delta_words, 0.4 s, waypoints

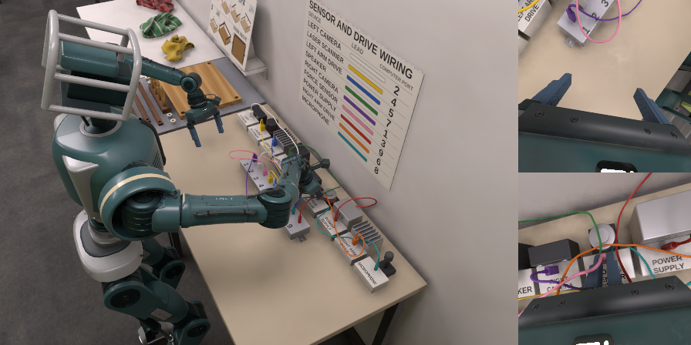R 200 1100 1033, 47 85 24, 45 0 -89, 9. L -187 1026 1250, 26 91 -31, -63 -9 -77, 110. Base. Camera 1167, 0 70 72, 100 0 0

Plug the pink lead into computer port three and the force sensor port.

R left 6 up 16 near 4 ccw 1 tipleft 2 close 9 L right 0 tipaway 0 B500500500
